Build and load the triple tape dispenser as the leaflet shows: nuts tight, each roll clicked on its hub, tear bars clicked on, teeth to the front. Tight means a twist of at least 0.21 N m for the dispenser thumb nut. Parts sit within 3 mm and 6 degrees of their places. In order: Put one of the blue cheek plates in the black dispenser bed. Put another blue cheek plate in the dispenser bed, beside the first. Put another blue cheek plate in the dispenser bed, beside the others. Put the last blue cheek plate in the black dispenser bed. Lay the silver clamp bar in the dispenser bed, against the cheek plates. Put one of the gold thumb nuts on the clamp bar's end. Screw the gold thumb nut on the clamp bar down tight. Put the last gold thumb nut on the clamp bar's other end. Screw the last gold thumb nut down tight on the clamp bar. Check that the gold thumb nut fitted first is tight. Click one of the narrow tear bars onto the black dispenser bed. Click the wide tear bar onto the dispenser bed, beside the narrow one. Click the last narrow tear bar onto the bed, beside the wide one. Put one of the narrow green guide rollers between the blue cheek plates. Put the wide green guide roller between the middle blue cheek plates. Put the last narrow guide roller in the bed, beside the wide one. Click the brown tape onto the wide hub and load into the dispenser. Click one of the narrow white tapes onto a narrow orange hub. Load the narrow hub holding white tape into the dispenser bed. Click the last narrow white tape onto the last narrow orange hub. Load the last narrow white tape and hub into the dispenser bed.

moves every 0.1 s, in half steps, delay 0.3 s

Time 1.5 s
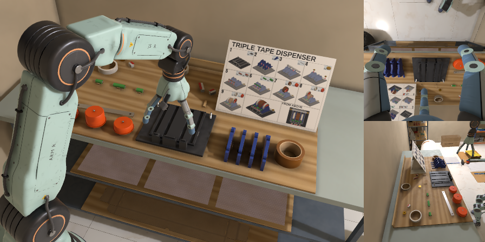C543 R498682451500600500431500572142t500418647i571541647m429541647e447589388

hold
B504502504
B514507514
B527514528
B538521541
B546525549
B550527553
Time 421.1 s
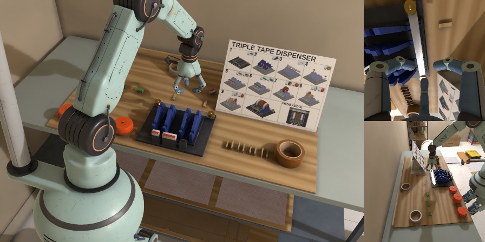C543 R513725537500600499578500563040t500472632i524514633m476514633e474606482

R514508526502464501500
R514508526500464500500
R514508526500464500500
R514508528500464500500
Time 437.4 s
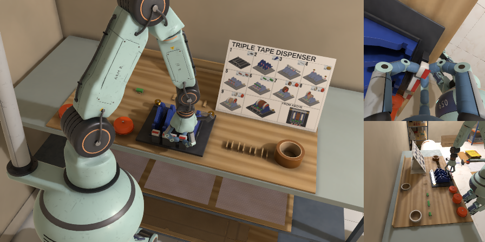C543 R508740479495600507463504407019t500481631i514508632m486509631e479597462

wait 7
R501502503
hold
hold
hold
hold
R503502503
hold
hold
hold
hold
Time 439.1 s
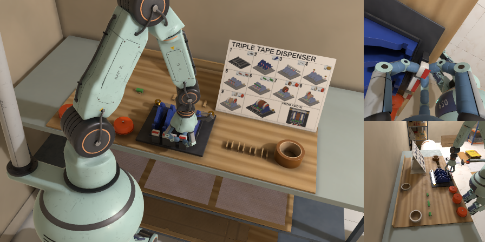C543 R508740479495600506463504407019t500481632i514508632m486509632e479597462

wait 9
R500500500501496498500t500508496i496494496m503493497
R500500500501490498500
R500500500500488500500
R500500500500490500500t500505497i499495497m501495498
R500500500500494500500
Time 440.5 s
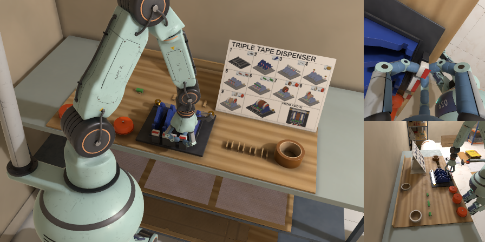C543 R508740479496600507465505407019t500481632i514508632m486509632e479597462

R500500500i499495498
Rt500506497
hold
hold
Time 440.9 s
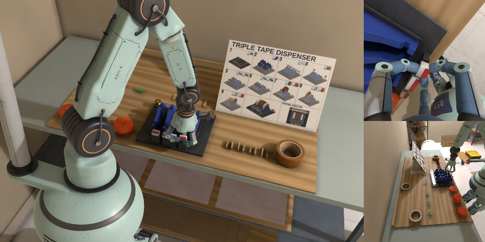C543 R508739479495600506471505404019t500481632i514508632m485508632e479597462

R500502500
hold
R500504500
hold
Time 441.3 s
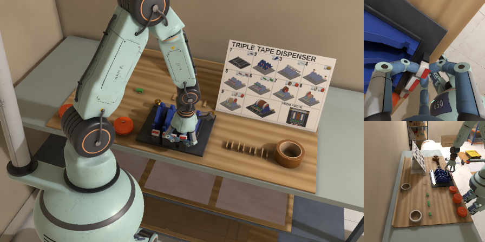C543 R508740479495600506471505404019t500481632i514508632m485508632e479597462

hold
Ri497495497m503495497
Ri496494497m504494497
R500504500t500507496m505494496
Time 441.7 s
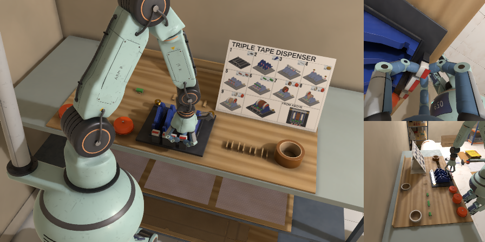C543 R508740479495600507471505404019t500481631i514508632m485508632e479597462

hold
Rm504494497
hold
hold
hold
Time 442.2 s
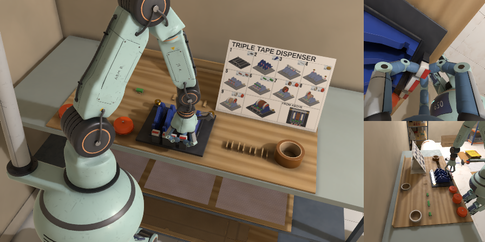C543 R508740479495600507471505404019t500481631i513508631m486508631e479597462

R500504500
hold
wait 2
Ri498493497
hold
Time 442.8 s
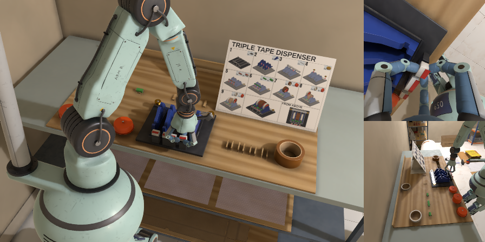C543 R508740479495600507471505404019t500480631i513508631m485508632e479597462

hold
R500500500496500505500t500508496i497492496m505493495
R500502500492500510500i496492496
R500502500495500509500t500507496i498493497m504494496
Rt500507497i498494498m503495497
Ri497494497m504494496
Rt500508496i496493496m505493496
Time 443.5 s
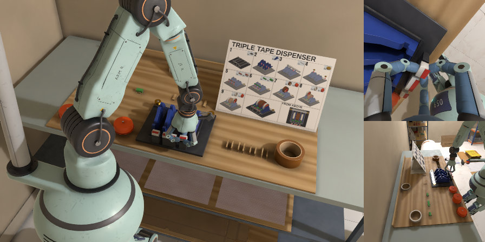C543 R508740479492600504471501404019t500480631i513507631m485507631e480598463

Rt500509495m506493495
hold
Rt500509496i496492496
R498504499
R498506499
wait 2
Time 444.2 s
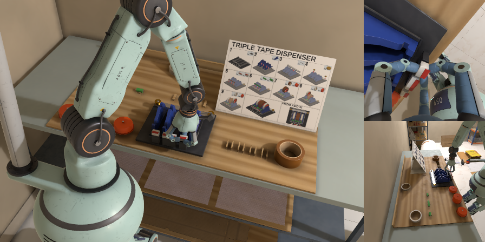C543 R508740479491599503471501404018t500480631i513507631m486507631e481598463

R498502499
hold
R497502501
R499500502
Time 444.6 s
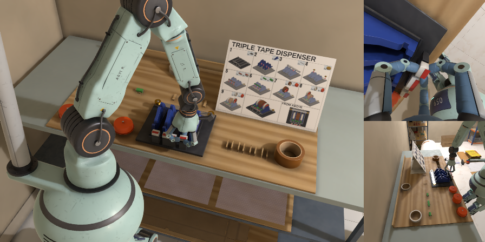C543 R508740479491600504471501404018t500480631i513507631m486507631e481598463

R502498501
R501502498
R500504500t500506497i499495498m502495498
R498506499t500507496i498495497m503495497
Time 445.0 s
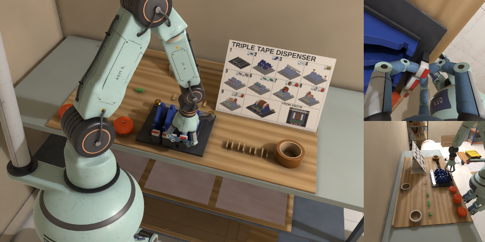C543 R508740479491599503471500404018t500480632i513507632m486507631e480598463

R500506500t500508496i497494497m504494497
Rt500508496i496493497m505494496
R500502500t500509495i496492496m506493495
R497500497
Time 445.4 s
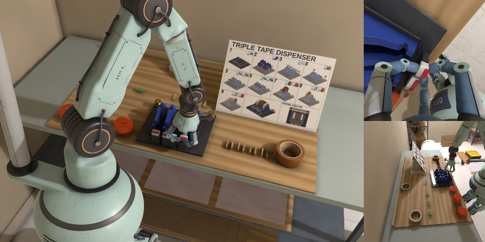C543 R508740479491599503471501404019t500480631i513507631m486507631e481598463

hold
R498500499
R497498501
R497502501t500508496i498494497m504494497
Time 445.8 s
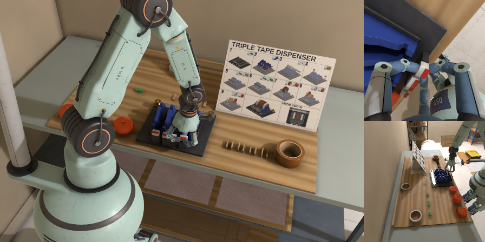C543 R508740478491599503471501404018t500480631i513507631m486507631e481598462

R498504499t500507497i499495498m502496498
R498506499i498495498m503495497
Rt500508496i497494497m504494496
R498504499t500509496i496493497m505494496
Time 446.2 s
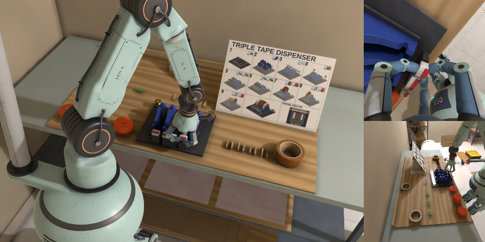C543 R508740479491599503471501404018t500480631i513507631m486507631e481598463

R497500501t500509495i496493496m506493495
hold
hold
R501500504
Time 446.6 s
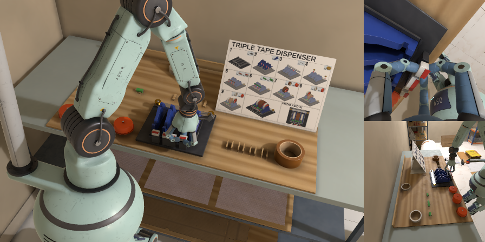C543 R508740479491599504471501404019t500480631i513507631m486507631e481598463

hold
R499504502t500508496i498494498m503494497
Rt500509495i497493496m504493496
Ri496492497m505493496
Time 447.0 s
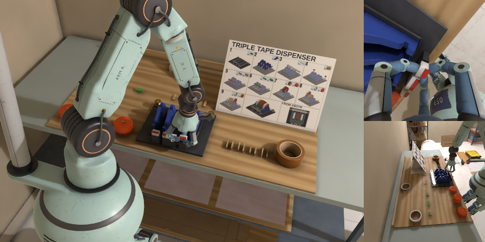C543 R508740479490599503471500404018t500480631i513507631m486507631e480598463

R500506500
hold
R500508500
R500506500
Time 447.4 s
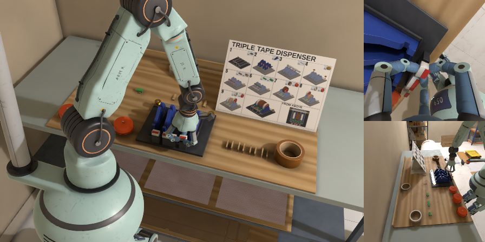C543 R508740479490599503471500404018t500480631i513507631m486507631e480598463

hold
R503500503t500508496i499494497m504494496
R502498501i498494497m505493496
R503502499t500509495
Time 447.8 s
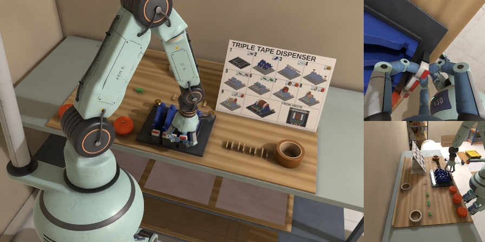C543 R508740479490599503471501404017t500480631i512506631m486507631e481598463

R501504498t500507497i499495498m503494497
R501504498i499496499m503495498
R500506500i498495498m504494497
R502506501t500508496i497494497m505493496
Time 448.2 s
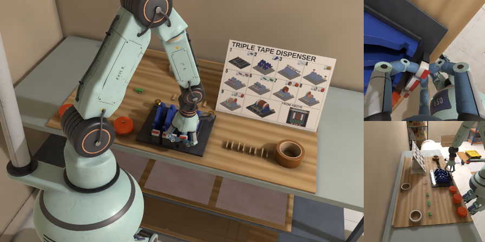C543 R508740479490599503471500404017t500480631i513506631m486507631e481598463

R504502499t500510495m505493495
R504498499i497493496
R502500501t500509495
R500504500
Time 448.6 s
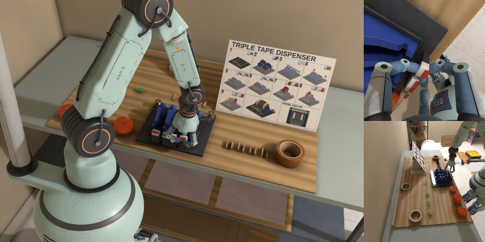C543 R508741479490599503471500404017t500480631i512507631m486507631e481599463

R500506500
R500508500499500502500
R500508500
hold
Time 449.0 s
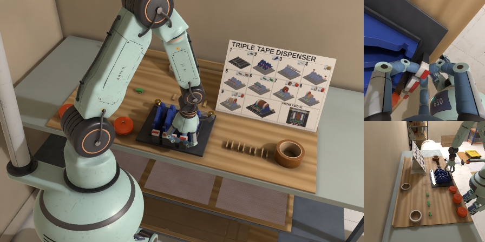C543 R508741479490599503471500404017t500481631i512507631m486507631e482599463

R502508501
R500508500500500500500
R500508500502500501500t500508496i499492497m505493496
R500508500502500501500
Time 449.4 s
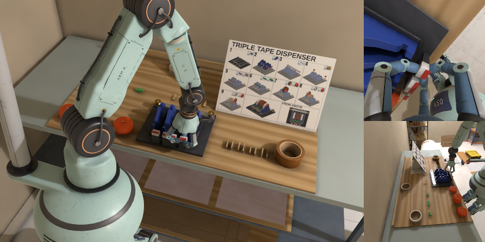C543 R508742479490599503471500404017t500481630i512507631m486507631e482599464

R500508500501500498500
R500508500501500498500
R500500500499500502500
hold
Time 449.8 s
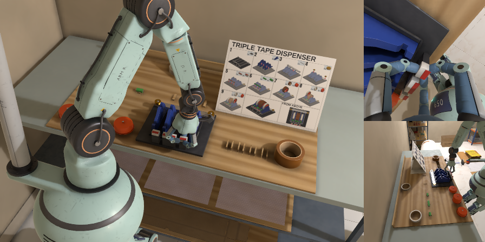C543 R508742479490599505471502404017t500480630i512507631m486507630e482599463

hold
hold
hold
R502500501
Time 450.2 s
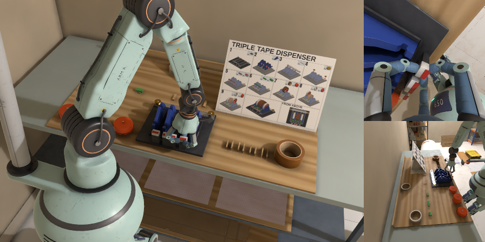C543 R508742479490599504471501404017t500480631i512507631m486507630e482599463

hold
R502498501
hold
R502498501
R502496501
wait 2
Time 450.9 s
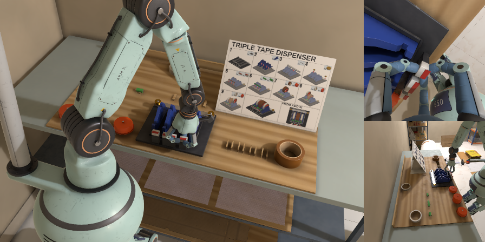C543 R508742479490599504471501404017t500480631i512507631m486507631e482599463

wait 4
R502494501
R499492502
R499492502
R500494500
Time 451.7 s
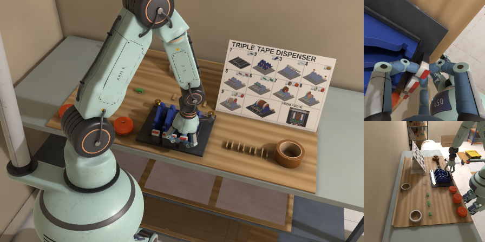C543 R508741479490599504471501404017t500480631i512507632m486507631e482599463

R500494500
R498494499t500506497i499497498m502496499
hold
R500498500t500507497
